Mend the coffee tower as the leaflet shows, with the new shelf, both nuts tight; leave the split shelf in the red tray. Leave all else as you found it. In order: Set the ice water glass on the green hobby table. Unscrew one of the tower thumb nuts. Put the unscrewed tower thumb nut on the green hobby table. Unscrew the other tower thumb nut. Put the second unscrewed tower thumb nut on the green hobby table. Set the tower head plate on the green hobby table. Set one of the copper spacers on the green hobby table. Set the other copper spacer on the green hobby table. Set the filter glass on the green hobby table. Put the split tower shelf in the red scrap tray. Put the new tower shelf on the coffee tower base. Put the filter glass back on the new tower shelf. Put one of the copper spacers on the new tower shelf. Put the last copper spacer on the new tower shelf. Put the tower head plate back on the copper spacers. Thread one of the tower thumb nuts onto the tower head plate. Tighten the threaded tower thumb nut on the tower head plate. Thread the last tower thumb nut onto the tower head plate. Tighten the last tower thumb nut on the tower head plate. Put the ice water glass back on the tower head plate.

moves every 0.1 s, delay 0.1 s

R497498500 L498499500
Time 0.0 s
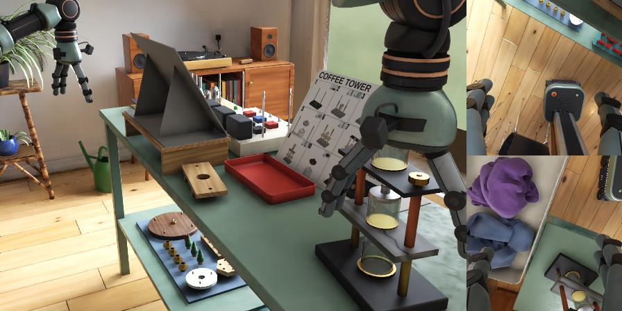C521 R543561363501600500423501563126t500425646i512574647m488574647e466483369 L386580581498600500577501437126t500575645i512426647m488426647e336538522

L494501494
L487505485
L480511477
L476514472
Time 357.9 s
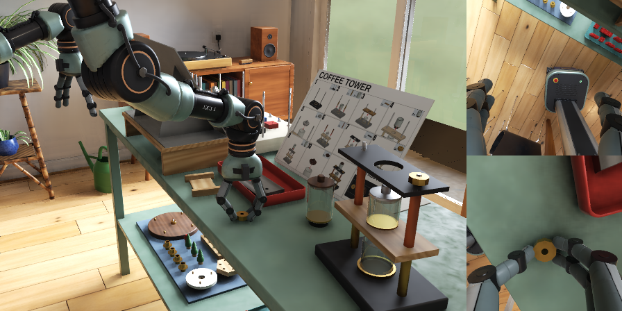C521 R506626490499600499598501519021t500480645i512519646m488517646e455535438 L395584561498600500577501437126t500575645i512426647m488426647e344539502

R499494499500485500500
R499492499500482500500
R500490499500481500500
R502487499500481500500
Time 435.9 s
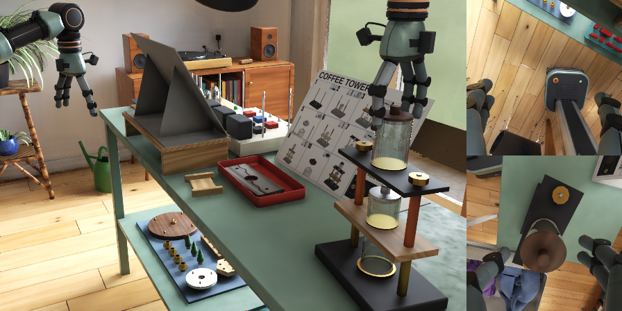C521 R567551434499600498573502568088t500447645i512552647m488551646e499493390 L395584561498600500577501437126t500575645i512426647m488426647e344539502

R486478511t500496500i500504500
R476488520t500497500
R470494524t500494500i500506500m500506500
R468496526t500498500i500503500m500503500
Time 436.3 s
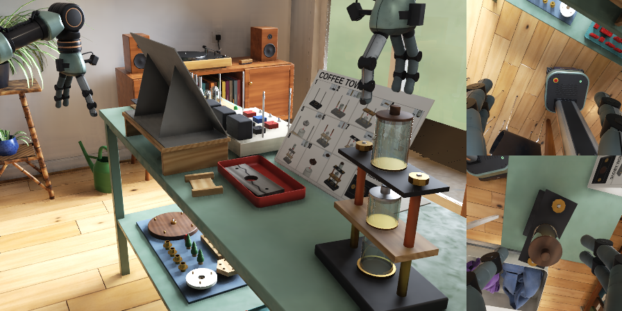C521 R562542439500600498573502568094t500444645i512555647m488555646e500489388 L395584561498600500577502437126t500575645i512426647m488426647e344539502

R467499528t500493500i500507500m500507500
R468501528t500498500i500502500m500502500
R468504527501500500500t500492500i500507500m500507500
R468507527t500498500i500502500m500502500
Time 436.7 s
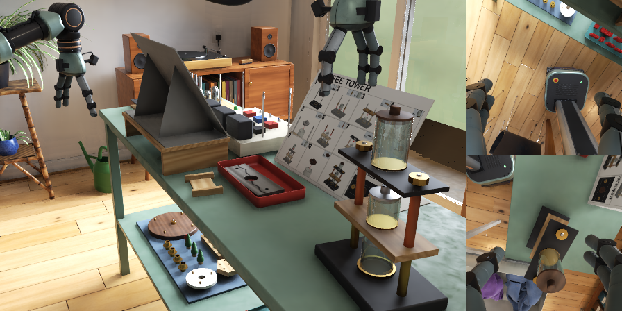C521 R548542450500600498573502568106t500438646i512561647m488561647e498494389 L395584561498600500577502437126t500575645i512426647m488426647e344539502

R467508527t500493500i500508500m500508500
R467506527t500498500i500502500m500503500
R467506525t500492500i500508500m500508500
R466507524t500498500i500502500m500502500
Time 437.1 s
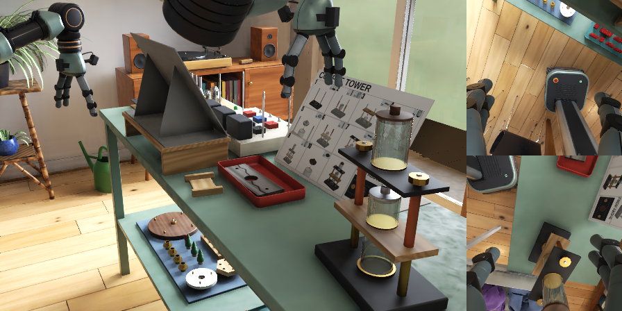C521 R535545461500600498573501568119t500432646i512567647m488567647e493506395 L395584561498600500577502436126t500575645i512426647m488426647e344539502

R472505519t500494500i500506500m500505500
R480503514m500503500
R489501508
hold
